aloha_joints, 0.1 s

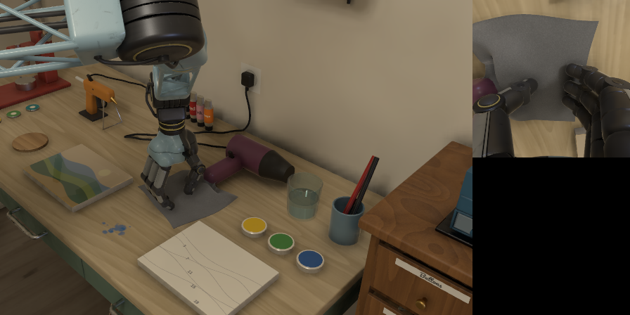R joints 40 80 53 100 94 -53 69, 705 -18 774, 0 -1 -100, -97 23 0, 42, tips 0 -34 176, 30 31 178, 0 31 178, -30 31 178. Torso joints 630. Camera 40 -830 1534, 62 57 -53, 69 -73 2
[0.701, 1.403, 0.931, 1.750, 1.640, -0.923, 1.202, 0.28, 0.000, -0.034, 0.176, 0.030, 0.031, 0.178, 0.000, 0.031, 0.178, -0.030, 0.031, 0.178, 0.630]

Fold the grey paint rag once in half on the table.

[0.698, 1.409, 0.925, 1.749, 1.625, -0.917, 1.213, 0.28, 0.000, -0.034, 0.176, 0.030, 0.032, 0.178, 0.000, 0.032, 0.178, -0.030, 0.032, 0.178, 0.631]
